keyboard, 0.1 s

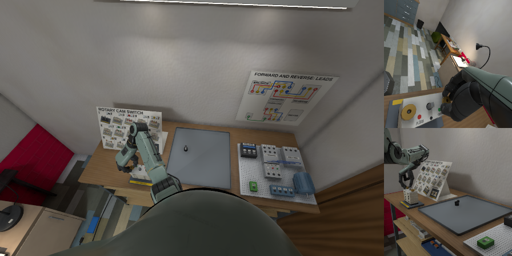R -342 843 371, 0 100 0, -78 0 -62, 16, tips 20 39 148, 31 73 149, 7 75 150, -13 49 74. Base. Camera 952, 0 79 61, 100 0 0

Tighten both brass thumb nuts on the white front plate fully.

> x15 ring 0 1 -2
